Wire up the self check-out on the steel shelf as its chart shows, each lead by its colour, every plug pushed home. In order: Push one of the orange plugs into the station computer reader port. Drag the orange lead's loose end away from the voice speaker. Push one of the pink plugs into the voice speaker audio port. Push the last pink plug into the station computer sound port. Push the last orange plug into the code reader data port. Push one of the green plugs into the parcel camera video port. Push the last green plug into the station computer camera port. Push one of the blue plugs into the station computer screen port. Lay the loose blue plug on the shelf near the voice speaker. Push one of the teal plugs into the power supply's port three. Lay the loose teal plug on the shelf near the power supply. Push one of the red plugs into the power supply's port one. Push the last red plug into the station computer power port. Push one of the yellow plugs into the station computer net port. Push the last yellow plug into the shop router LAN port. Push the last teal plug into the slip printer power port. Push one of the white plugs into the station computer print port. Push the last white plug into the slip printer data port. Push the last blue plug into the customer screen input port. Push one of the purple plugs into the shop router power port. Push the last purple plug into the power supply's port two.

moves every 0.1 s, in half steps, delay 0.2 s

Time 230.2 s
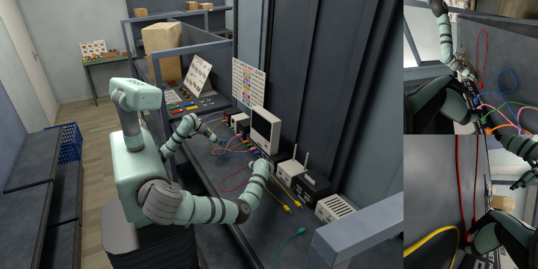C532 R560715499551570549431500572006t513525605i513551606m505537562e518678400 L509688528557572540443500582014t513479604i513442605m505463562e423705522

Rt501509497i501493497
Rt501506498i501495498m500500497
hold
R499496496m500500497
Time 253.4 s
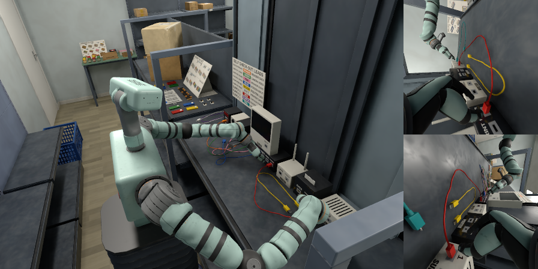C532 R591697420559577524464499593013t513521604i513558605m505537562e516667350 L559695501557579522464500593014t513480604i513442605m505464562e461672543

hold
hold
hold
hold
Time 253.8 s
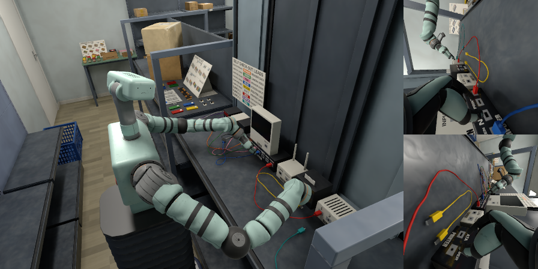C532 R586695431560577522464501593013t513521604i513558605m505537562e513667357 L555696511558579521464502593014t513480604i513442605m505464562e459672549

hold
hold
hold
hold
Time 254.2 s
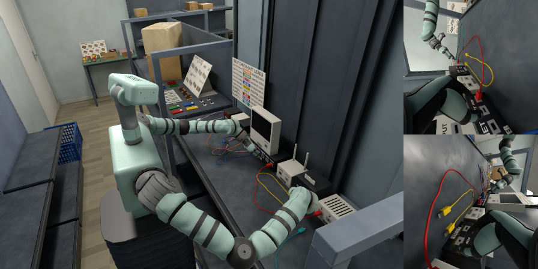C532 R588696428560577523464500593013t513521604i513558605m505537562e513667356 L556695508557579522464500593014t513480604i513442605m505464562e459672550

hold
hold
R499498496502504499500t500498500i500501500 L489494500
R495494504500512500500t500497500i500502500 L471490513502498499500
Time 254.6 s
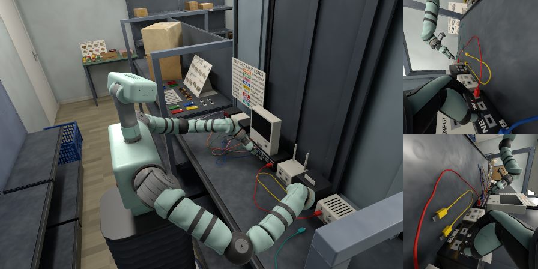C532 R587696428560577523464500593013t513521604i513558605m505537562e513667356 L556695509557579522464501593014t513480604i513442605m505464562e459672549

R494492511499520498500t500492500i500508500 L449486528501494497500
R495490515499528498500t500488500i500512500 L434486540501492497500
R494490513499532498500 L426486543503492497500
R494492513501534497500 L422486543503492497500
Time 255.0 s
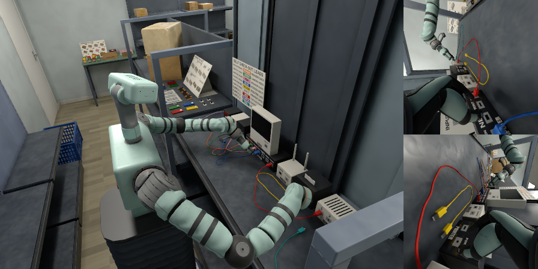C532 R587695430563576512481500598027t513512605i513567606m505537563e512667355 L544693515558578526460500591014t513480604i513442605m505464562e450672556

R497494510501536497500 L421488545501490497500
R497494510501536497500 L422490549501490497500
R496492512500536496500 L424490553503490497500
R497494514499536496500 L424492554503490497500e414490528
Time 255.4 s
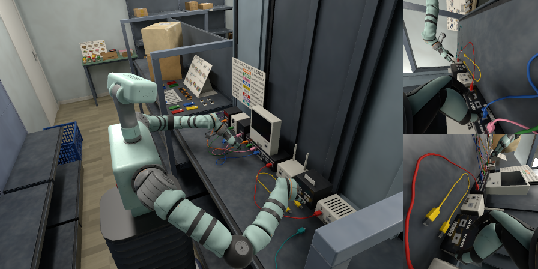C532 R587694431566575497505500600033t513508605i513571605m505537563e512667355 L529691524558576530454500589014t513480604i513442605m505464562e433671566

R497494514499536498500 L424492554501490497500
R499496513499536498500 L426492554503490497500
R498498511499536496500 L429492549503490497500
R498498511499536496500 L435494544501490497500
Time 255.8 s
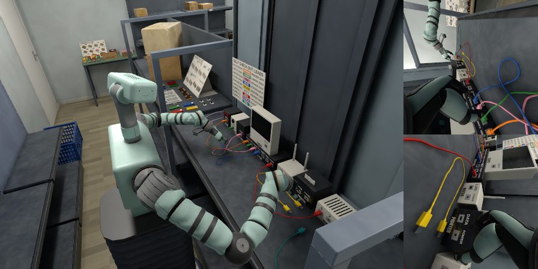C532 R587694434564574479531500595033t513508605i513571605m505537563e513671361 L513690536558573536447500585014t513480604i513442605m505464562e414668572

R498500511499536498500 L452494531501492497500
R500502511499536498500 L472494517
R500504511497536499500 L488496507502498499500
R500504511497536499500 L496496501
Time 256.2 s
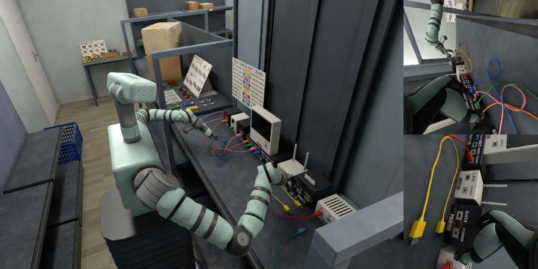C532 R587694436557573462556499583033t513508605i513571605m505537563e514676371 L503689543557572540443500582014t513480604i513442605m505464562e400662574

R500506511497534497500
R500508511497536497500
R500508511497536499500
R500510511497534499500
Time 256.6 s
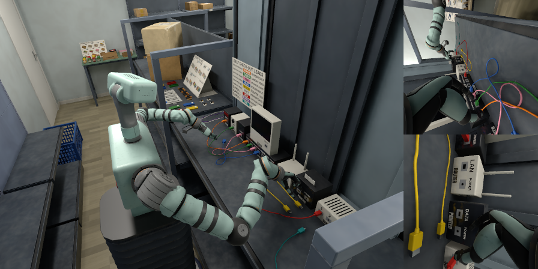C532 R587696438545572447576500565033t513508605i513571605m505537563e515680384 L503689543557572540443500582014t513480604i513442605m505464562e400661574

R500512511497534499500
R499512509499530498500
R500510504499522498500
R499504503497514499500
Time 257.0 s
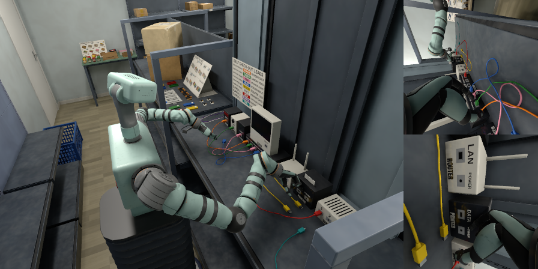C532 R586699441531571436590500543033t513508605i513571605m505537563e514681397 L502689543557572540443500582014t513480604i513442605m505464562e400661574

hold
R501500497500502500500
hold
hold
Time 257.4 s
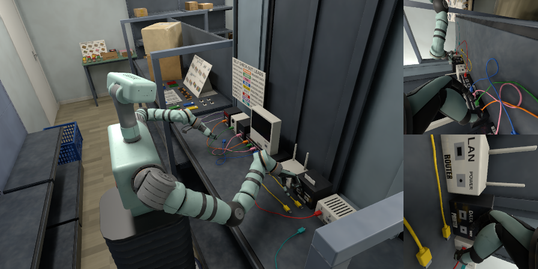C532 R586700441527570434593499537032t513508604i513569606m505537563e514681400 L502689543557572540443500582014t513480604i513442605m505464562e400661574

Ri500502500
hold
Ri500503499 L500496496
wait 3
R502510495501502502500i499505500
R505524492
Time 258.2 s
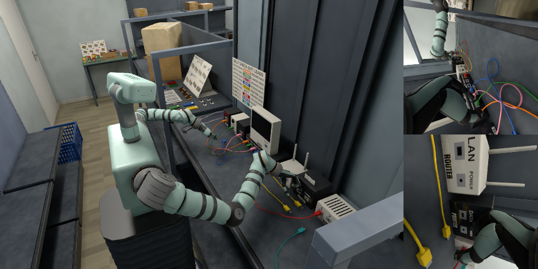C532 R586700441528570434593499538032t513508604i513569605m505537563e514681400 L502689543557572540443500582014t513480604i513442605m505464562e400662574

R506542487501502502500
R506550483501504502500i500504500
R507548485
R503540490
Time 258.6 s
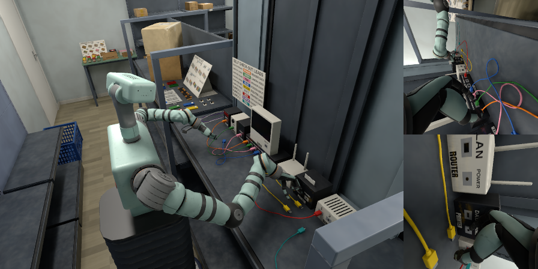C532 R587707440526570434593499536033t513508604i512571605m505537563e512683399 L502689543557572540443500582014t513480604i513442605m505464562e400662574

R500528496i501503499
R499516498e504496500
R499506498501500502500e506494500
Ri501503500e503498503
